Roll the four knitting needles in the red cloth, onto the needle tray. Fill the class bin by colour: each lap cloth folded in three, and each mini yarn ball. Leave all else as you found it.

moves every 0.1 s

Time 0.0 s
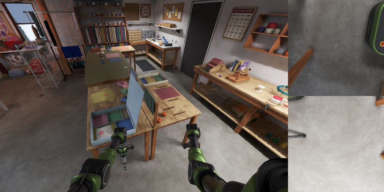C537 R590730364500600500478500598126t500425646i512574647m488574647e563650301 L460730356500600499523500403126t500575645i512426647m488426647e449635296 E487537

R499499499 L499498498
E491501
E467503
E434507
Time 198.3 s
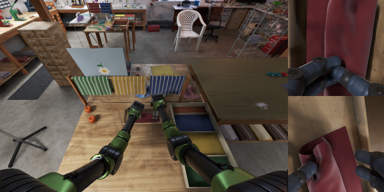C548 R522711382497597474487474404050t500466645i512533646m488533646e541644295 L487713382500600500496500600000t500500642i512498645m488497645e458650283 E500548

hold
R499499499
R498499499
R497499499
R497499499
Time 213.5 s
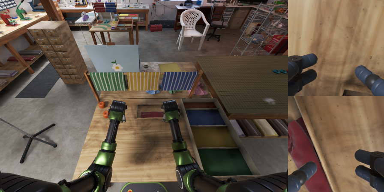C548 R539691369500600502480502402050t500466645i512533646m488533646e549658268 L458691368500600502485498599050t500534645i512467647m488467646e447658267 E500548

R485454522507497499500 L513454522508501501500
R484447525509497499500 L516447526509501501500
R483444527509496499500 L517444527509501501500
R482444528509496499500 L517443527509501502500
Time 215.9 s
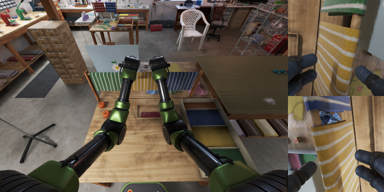C548 R518626420502590544495544410050t500466645i512533646m488533646e535631308 L479626420497590544493456589050t500534645i512467647m488467646e462631308 E500548

R500493534502499500500 L499493536502501500500
R499491540 L498492542
R499491541503499500500 L498492543503501500500
R499494538 L498495539
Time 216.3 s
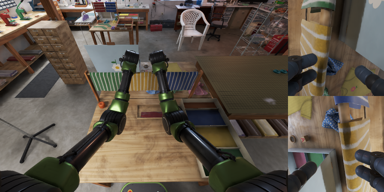C549 R518624433502589546495546411050t500466645i512533646m488533646e535622315 L478624433497589546494454589050t500534645i512467647m488467646e462622315 E500548

R499498533502499500500 L499499533
R499502524 L500502524
R500504515 L500504516
R500504507
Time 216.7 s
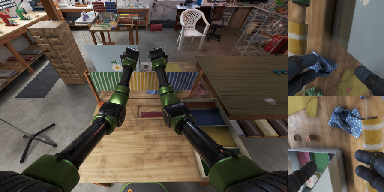C549 R518625442502589546496546411050t500466645i512533646m488533646e535614320 L478625442497588547494453588050t500534645i512467647m488467646e462614320 E500548

L499502502
hold
hold
hold
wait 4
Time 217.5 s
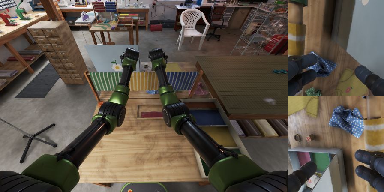C548 R517626442502588547496547412050t500466645i512533646m488533646e535614321 L478626443497588547494453588050t500534645i512467647m488467646e462613321 E500548

L500498498
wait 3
R500502499 L500502499
R500505500 L500506499
R500509500 L500510499
R500511500 L500511499
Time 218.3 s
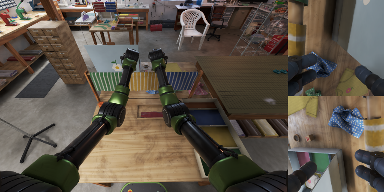C548 R517627443502588547496547412050t500466645i512533646m488533646e535614321 L478627443497588547494453588050t500534645i512467647m488467646e462614320 E500548

R500510498 L500511499
R500509497 L500509498
R500506497 L500506497
R500503497 L500503496
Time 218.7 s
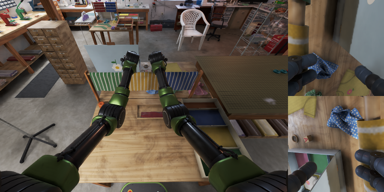C548 R517631442502588547496547412050t500466645i512532646m488533646e535616320 L478631443497588547494453588050t500534645i512467647m488467646e462615320 E500548

L500501497
hold
R500501498i500502501
Li500498500
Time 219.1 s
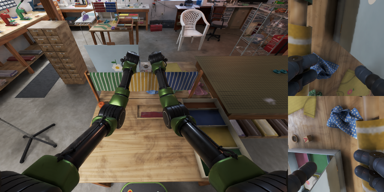C548 R517631442502588547496547412049t500466645i512531646m488532646e535616320 L478631442497588547494453588049t500534645i512468646m488468646e462616320 E500548

Ri500503501m500502501
hold
Ri500504501m500503501 Li500497501m500498501
hold
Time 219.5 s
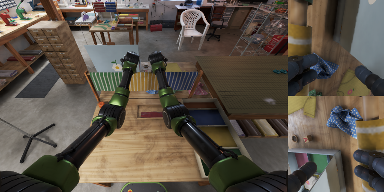C548 R517631442502588547496547412049t500466645i512531647m488532647e535616320 L478631442497588547494453588049t500534645i512468646m488468646e462616320 E500548

hold
Ri500505500m500503500 Li500497500
Lm500498500
Rm500504500 Li500496500
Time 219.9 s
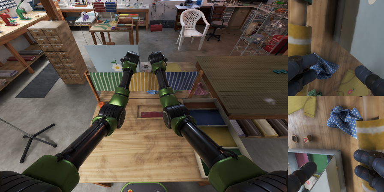C548 R517631442502588547496547412049t500466645i512532646m488532647e535616320 L478631442497588547494453588049t500534645i512468647m488468647e462615320 E500548

R500500498 L500500498
R500500497i500506501 L500499496
R500498495 L500498495
R500498494m500504500 L500497494
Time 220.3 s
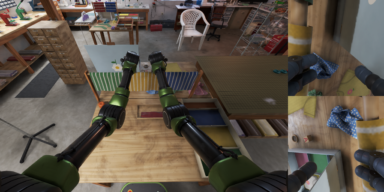C549 R517630442502588547496547412050t500466645i512532646m488533647e535616319 L478631442497588547494453588049t500534645i512468646m488467647e462616319 E500548

R500497492 L500496492m500497500
R500497491 L500496491
R500498490 L500497491m500498500
R500499491 L500498491
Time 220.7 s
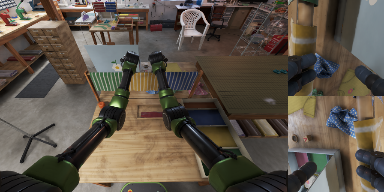C548 R517629440502588547496547412051t500466645i512534647m488534646e535618318 L478630440497588547494453588050t500534645i512466647m488466647e462618318 E500548

R500500491m500501501 L500499491
R500501490 L500500491
R500502490 L500502491
R501503491 L500503491
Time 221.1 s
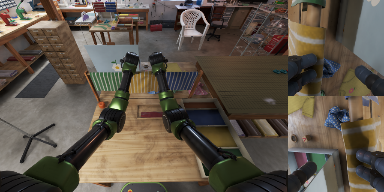C548 R517630437502588547496547412052t500466645i512536647m488533647e535620317 L478629437497588547494453588050t500534645i512466647m488467646e462620317 E500548

R501504492i500501500 L500504492
R500504493i500497499m500501500 L500505493
R500505493m500499499 L500505494i500501500m500500501
R500505493 L500506493i500502500m500501500
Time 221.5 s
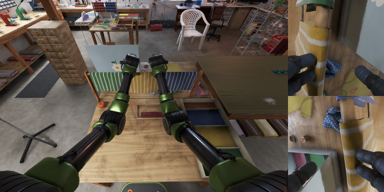C548 R518631435502588547496547412052t500466645i512535646m488534647e535623315 L478631435497588547494453588052t500534645i512465647m488465647e461623315 E500548

R500505494i500498500 L500505494
R500505496m500499500 L500506495i500502500
R500506497 L500506497m500501500
R500508498 L499507498
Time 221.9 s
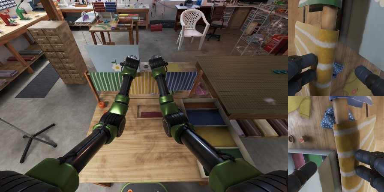C548 R518633434502588547496547412050t500466645i512533646m488533646e535625314 L478634434497588547494453588050t500534645i512466647m488466647e461624313 E500548

R500508499 L499507500
R500507500 L499507501
R500505501 L500505501
hold
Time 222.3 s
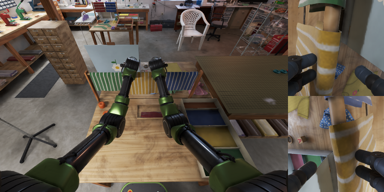C548 R518636434502588547496547412050t500466645i512533646m488533646e536625313 L478636434497588547494453588050t500534645i512467647m488467647e461625313 E500548

hold
L500499498
hold
hold
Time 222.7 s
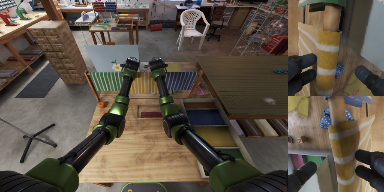C548 R518637434502588547496547412050t500466645i512533646m488533646e536625313 L478636434497588547494453588050t500534645i512467647m488467647e461625313 E500548

hold
hold
R500499498
R500498498
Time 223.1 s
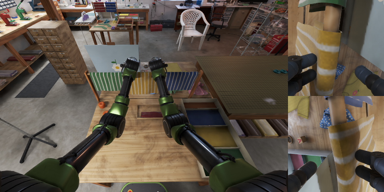C548 R518636434502588547496547412050t500466645i512533646m488533646e536625313 L478637434497588547494453588050t500534645i512467647m488467647e461625313 E500548

hold
hold
R500499498
hold
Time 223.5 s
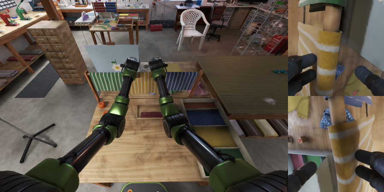C548 R518636434502588547496547412050t500466645i512533646m488533646e536625313 L478636434497588547494453588050t500534645i512467647m488467647e461625313 E500548

hold
hold
hold
hold
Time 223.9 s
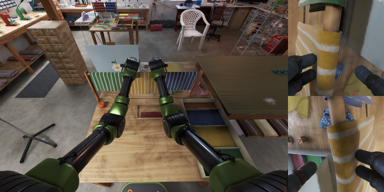C548 R518636434502588547496547412050t500466645i512533646m488533646e536625313 L478636434497588547494453588050t500534645i512467647m488467647e461625313 E500548

hold
hold
hold
hold
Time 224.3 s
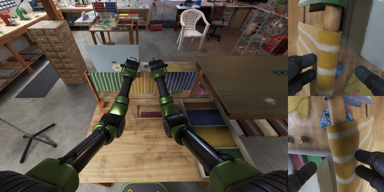C548 R518636434502588547496547412050t500466645i512533646m488533646e536625313 L478636434497588547494453588050t500534645i512467647m488467647e461625313 E500548

hold
hold
hold
hold
R500501500 L500501501
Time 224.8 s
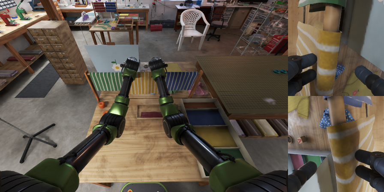C548 R518636434502588547496547412050t500466645i512533646m488533646e536625313 L478636434497588547494453588050t500534645i512467647m488467647e461625313 E500548

R500502502 L500503502
R500503504 L500504504
R500503504 L500504504
R500503504 L500503504
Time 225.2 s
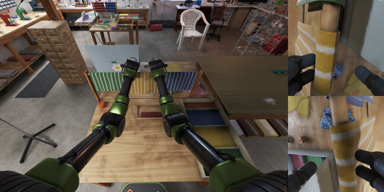C548 R518637436502588547496547412050t500466645i512533646m488533646e536625314 L478638436497588547494453588050t500534645i512467647m488467647e461624314 E500548

R500504504 L500502504
R500503504 L500503504
R500503503 L500502503
R500503500 L500503500
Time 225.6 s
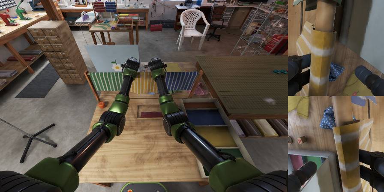C548 R517639437502589546496547412050t500466645i512533646m488533646e536623315 L478639438497588547494453588050t500534645i512467647m488467647e461623315 E500548

R500503496 L500503497
R500502490 L500502491
R500499486 L500500486
R500498487 L500499487
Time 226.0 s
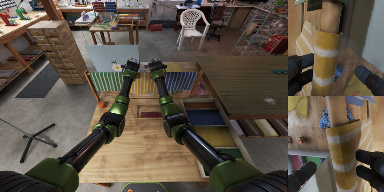C549 R518640435502588547496547412050t500466645i512533646m488533646e536626313 L478640436497588547494453588050t500534645i512467647m488467647e461625313 E500548

R500498492
hold
hold
hold
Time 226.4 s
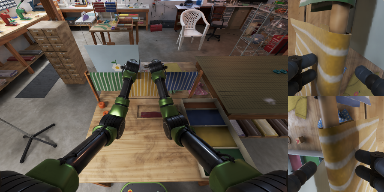C548 R518640434502588547496547412050t500466645i512533646m488533646e536627312 L478640434497588547494453588050t500534645i512467647m488467647e461626312 E500548

hold
hold
R500497494t500504500i500495500m500495500 L500496494t500496501i500505500m500505500
R500495491 L500495491
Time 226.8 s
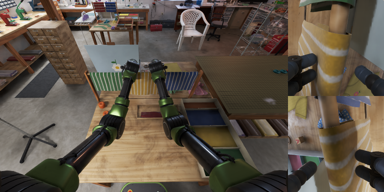C548 R518640433502588547496547412049t500466645i512532646m488532647e536627312 L478640434497588547494453588049t500533645i512467647m488468647e461626312 E500548

R499494491t500505500i500495500m500495500 L501494490t500496501i500505500m500505500
R498494492t500504500i500495500m500495500 L502494492t500495500i500506500m500505500
Rt500504500i500495500m500495500 Lt500494500i500506500m500505500
R499497497t500504500i500495500m500495500 Lt500494500i500506500m500505500
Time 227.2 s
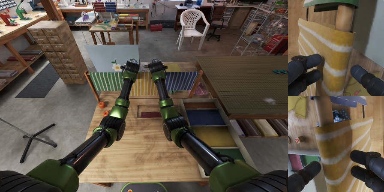C548 R517638431502588547496547412037t500472645i512526646m488526646e536628311 L478638432497588547494453588036t500527646i512474647m488474647e461628311 E500548

Rt500504500i500495500m500495500 Lt500494500i500506500m500505500
Rt500504500i500495500m500495500 Lt500494500i500506500m500505500
Rt500504500i500495500m500495500 Lt500494500i500506500m500505500
Rt500504500i500495500m500495500 Lt500494500i500506500m500505500
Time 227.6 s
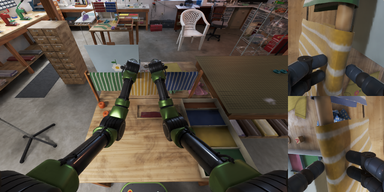C548 R517638431502588547496547412027t500476645i512520646m488520646e536628311 L478638431497588547494453588023t500520646i512481647m488479647e461628311 E500548

Rt500504500i500495500m500495500 Lt500494500i500506500m500505500
Rt500504500i500495500m500495500 Lt500494500i500506500m500506500
Rt500505500i500495500m500495500 Lt500498499i500507499m500506500
Rt500505500i500495500m500495500 Li500504498m500507499
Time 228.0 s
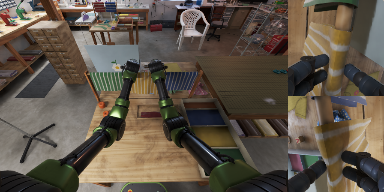C548 R517638431502588547496547412019t500479646i512515646m488515647e536628311 L478638432497588547494453588019t500519647i512483648m488482648e461628311 E500548

Rt500501500i500495500m500495500 Lt500495498i500505498m500503498
Ri500495500m500494499 Lt500491498i500506498m500505498
Ri500494499m500493499 Lt500488496i500508497m500508497
Ri500493499m500498499
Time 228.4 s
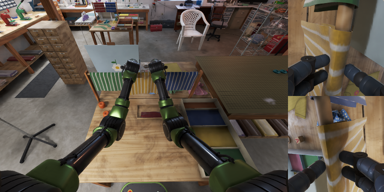C548 R517638431502588547496547412019t500478646i512512647m488514647e536628311 L478638432497588547494453588019t500519647i512483648m488482647e461628311 E500548

Li500509497
Rt500505498i500497498m500496498
Rt500508497i500494497m500493498
Rt500510497i500493497m500492498
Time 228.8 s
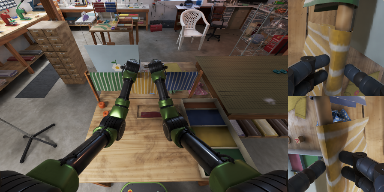C548 R517638431502588547496547412018t500478646i512512647m488514647e536628311 L478638432497588547494453588019t500518646i512483647m488482647e461628311 E500548

Rt500509497
hold
hold
L499500499
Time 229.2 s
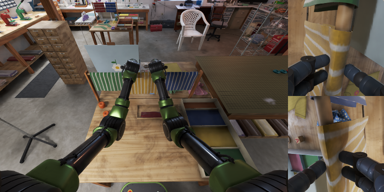C548 R517638431502588547496547412017t500479646i512512647m488514647e536628311 L478638432497588547494453588019t500518646i512483647m488482647e461628311 E500548

hold
hold
hold
hold
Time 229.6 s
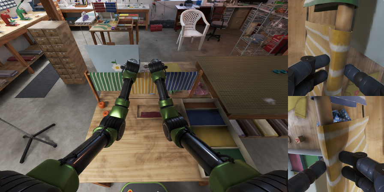C548 R517638431502588547496547412017t500479646i512512647m488514647e535628311 L478638432497588547494453588019t500518646i512483647m488482647e461628311 E500548

hold
hold
hold
hold
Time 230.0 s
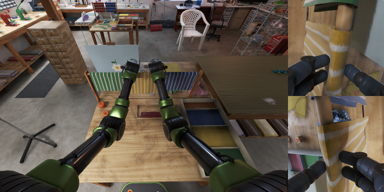C548 R517638431502588547496547412017t500479645i512512647m488514647e535628311 L478638432497588547494453588019t500518646i512483647m488482647e461628311 E500548

hold
hold
hold
R500499499 L500499499
R500498499 L500498498
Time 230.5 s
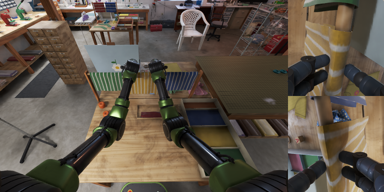C548 R517638431502588547496547412017t500479645i512512647m488514647e535628311 L478638432497588547494453588019t500518646i512483647m488482647e461628311 E500548

R500496498 L500497497
R500495497 L500495496
R500495497 L500494495
R500494496 L500493495
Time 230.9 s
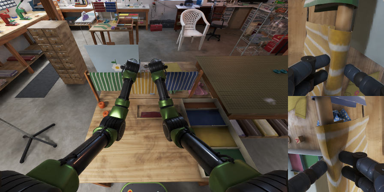C549 R517637430502589546496546412016t500480645i512512647m488514648e536628310 L478638431497588547494453588018t500518646i512484647m488482647e461628310 E500548

R500494496 L500493495
R500494496 L500495496
R500497498 L500497497m500506498
R500498499t500502500 L500499498
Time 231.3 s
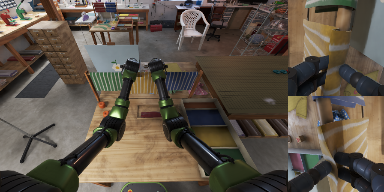C548 R517635430502588547496547412003t500486643i512506645m488507646e535629311 L478635430497588547494453588006t500512644i512490645m488488646e461628311 E500548

R500498499i500498500m500498499 L500499499t500496499
R500497498 L500499498
R500497497t500502500m500497499 L500498498
R500497497i500498499 L500498497
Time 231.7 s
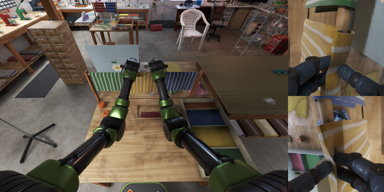C548 R517635429502588547496547412001t500487643i512505645m488506645e535628311 L478635430497588547494453588004t500511644i512490645m488489645e461628310 E500548

R500497497 L500497497
R500497498t500502500m500498500 Lt500497499
R500497498i500498500 L500497498t500497499
R500497498 L500497498m500502499
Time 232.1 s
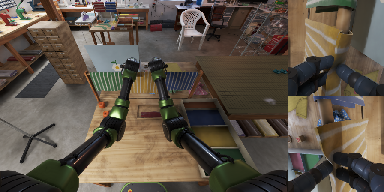C548 R517634429502588547496547412000t500488644i512505645m488505645e535629311 L478635429497588547494453588002t500509644i512490645m488489645e461628310 E500548

R500497498t500502499i500497499m500497499 L500497498m500502500
R500497497t500503499 L500497497
R500496497i500497499 L500496497
Li500503500
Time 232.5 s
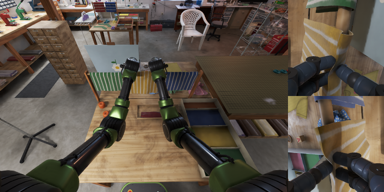C548 R517633429502588547496547412000t500488644i512504646m488505645e535629310 L478634429497588547494453588000t500508643i512491645m488491645e461628310 E500548

L500497498t500498500
R500498498
Lt500498499
Lt500497499i500503499m500502500
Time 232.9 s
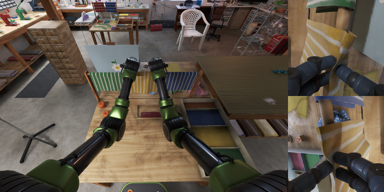C548 R517633428502588547496547412000t500488644i512504646m488505645e535629310 L478633429497588547494453588000t500508644i512492646m488491645e461628310 E500548

hold
hold
hold
Lt500497499i500504499m500502499
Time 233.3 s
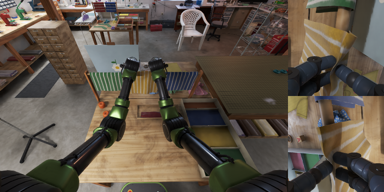C548 R517633428502588547496547412000t500488644i512504646m488505645e535629310 L478633429497588547494453588000t500507644i512492646m488492646e461628310 E500548

L500498498
hold
hold
hold
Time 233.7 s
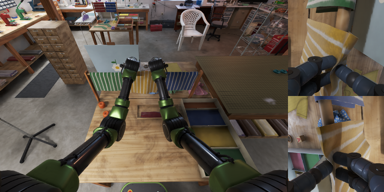C548 R517633428502588547496547412000t500488644i512504646m488505645e535629310 L478633429497588547494453588000t500507644i512492646m488492645e461628310 E500548

hold
hold
hold
hold
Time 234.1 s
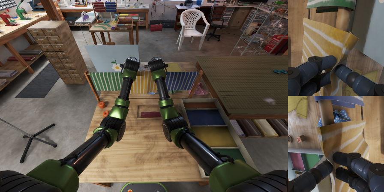C548 R517633428502588547496547412000t500488644i512504646m488505645e535629310 L478633429497588547494453588000t500507644i512492646m488492645e461628310 E500548

hold
R500496497 L500496497
R500493495 L500493495
R500488493499500500500 L500488493499501500500
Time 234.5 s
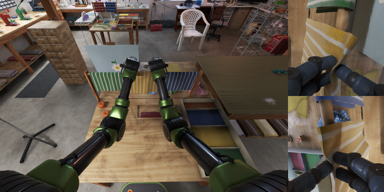C548 R517632428502588547496547412000t500488644i512504646m488505645e535629310 L478632428497588547494453588000t500507644i512492646m488492645e461628310 E500548

R501484491498500500500 L500484491498500500500
R501481489498500500500 L500482489498500500500t500497499
R500483486498500500500 L500482485498500500500
R500485481497500500500 L500485480497500500500
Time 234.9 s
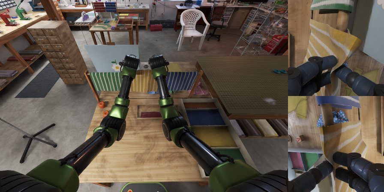C548 R517627425502589545496545411000t500488644i512504646m488505645e535628311 L478627425497589545494455589000t500507644i512493646m488492645e462628311 E500548

R500487475496500500500 L500487475496500500500
R501491470495501500500 L500492470495500500500
R501494466494501500500 L500495467494499499500
R500498465494501500500 L500498464494499499500
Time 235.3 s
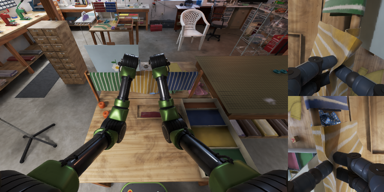C548 R517624416502591540495540409000t500488644i512504646m488505645e535630309 L478624416498591541494459591000t500507644i512493646m488492645e462630309 E500548

R500498465494501500500 L500498464494499500500
R500499465494501500500 L500500464494499500500
R500500464494501501500 L500501465494499500500
R500501463494500501500 L500502464494499500500
